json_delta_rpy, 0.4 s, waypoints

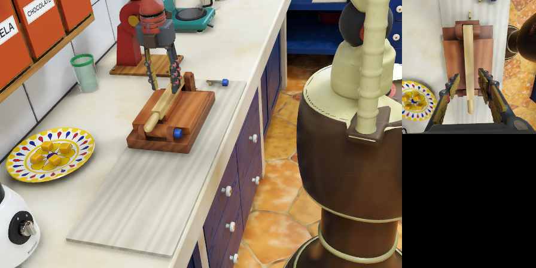R 511 236 157, 0 0 -100, -98 -21 0, 50. Camera -206 1177 800, 45 -68 -58, -87 -48 -11

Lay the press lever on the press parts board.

{"arm": {"position": {"x": -1.4, "y": 0.2, "z": -39.7}, "rotation": {"roll": 0.0, "pitch": 0.0, "yaw": -0.1}, "grip": 0.29}}
